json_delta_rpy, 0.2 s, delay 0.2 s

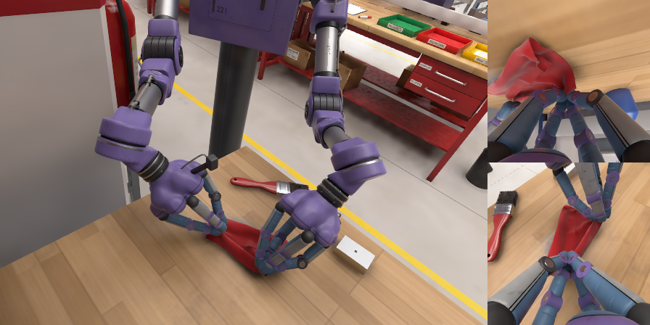R 726 103 947, -5 71 -70, 74 -45 -50, 1, tips 0 -11 183, 9 -2 183, 3 10 183, -7 0 183. L 793 229 948, 47 -44 -76, 21 90 -39, 1, tips 0 9 179, 13 -4 180, 2 -11 182, -6 -2 182. Camera 1151 152 1506, -76 -3 -65, -18 97 16

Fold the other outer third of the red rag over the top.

{"right": {"position": {"x": -1.5, "y": -0.9, "z": 0.2}, "rotation": {"roll": 0.1, "pitch": 0.0, "yaw": 0.4}}, "left": {"position": {"x": -11.0, "y": 3.5, "z": 3.8}, "rotation": {"roll": 1.4, "pitch": -1.4, "yaw": -8.2}}}
